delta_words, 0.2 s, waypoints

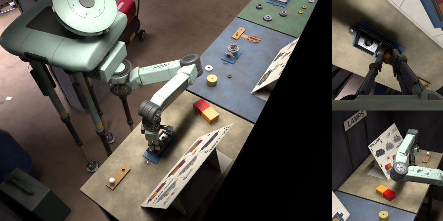R -93 1102 639, 0 100 0, -9 0 -100, 23. Base. Camera 1180, -3 80 60, 100 4 0

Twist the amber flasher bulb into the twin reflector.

R left 1 down 3 tipaway 0 close 4 B500500500
